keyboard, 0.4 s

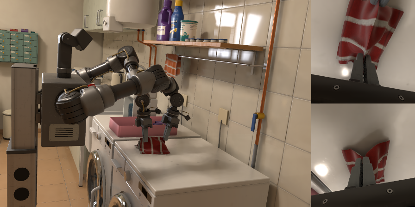R 89 458 1526, -20 98 -6, 35 1 -94, 3. L -13 463 1489, 14 99 5, 35 0 -94, 4. Base. Camera 1375, 2 18 98, 100 -8 0

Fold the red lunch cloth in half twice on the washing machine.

R> a3 r22 s2 x3 L> a2 r24 s1 l1 z2
